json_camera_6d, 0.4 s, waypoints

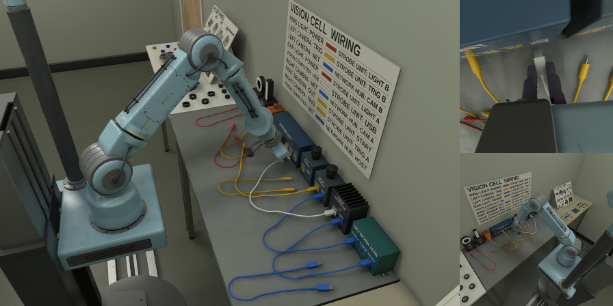R 191 10 1336, 50 59 64, 30 57 -76, 15. Base. Camera 863, -1 -80 -61
{"arm": {"position": [0.191, 0.010, 1.336], "rotation": [0.814, -0.572, -0.106, 0.304, 0.573, -0.761], "gripper": 0.015}, "base": [0.000, 0.000, 0.000]}

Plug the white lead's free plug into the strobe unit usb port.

{"arm": {"position": [0.197, 0.010, 1.335], "rotation": [0.817, -0.565, -0.117, 0.287, 0.574, -0.767], "gripper": 0.000}, "base": [0.000, 0.000, 0.000]}
